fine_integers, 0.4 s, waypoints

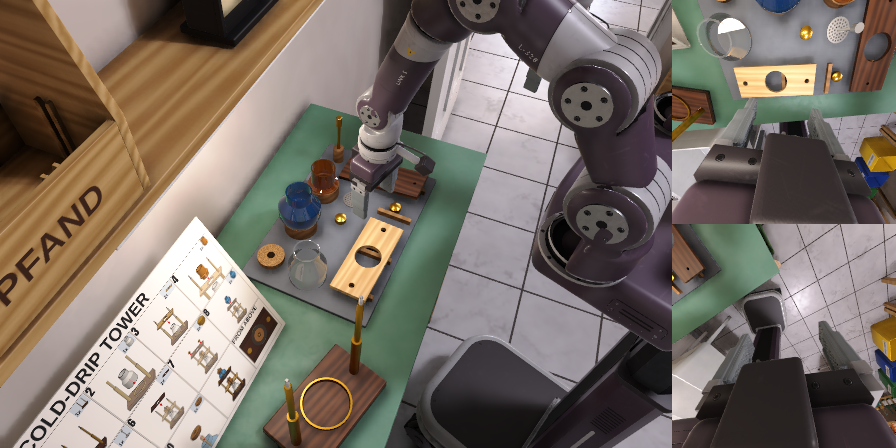R 336 -242 277, 0 0 -100, 0 -100 0, 94. L 417 214 199, -1 -1 -100, 4 -100 1, 74. Base. Camera 35 754 959, 41 -46 -79, -74 -67 1
33582,-24175,27723,-31398,-2,19,9400,41698,21396,19883,31277,667,-83,7400,0,0,0

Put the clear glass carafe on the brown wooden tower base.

33603,-24069,27737,-31398,0,46,9400,47305,34456,13659,31418,1125,8,7400,-6,5,-1
